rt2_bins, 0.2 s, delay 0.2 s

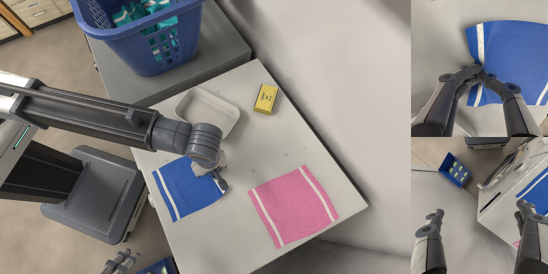R 644 -107 1024, 0 0 -100, 0 100 0, 126, tips 0 -75 146, 12 74 147, -12 74 147. L 727 217 868, 0 0 -100, -70 -72 0, 0, tips 0 6 146, 12 -6 147, -12 -6 147. Camera 801 94 1508, -18 32 -93, 94 33 -7

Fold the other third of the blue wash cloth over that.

0 128 128 128 128 128 128 0 128 128 128 128 128 128 128 128 128 123 123 140 128 128 128 255 128 128 128 128 128 128 128 128 128
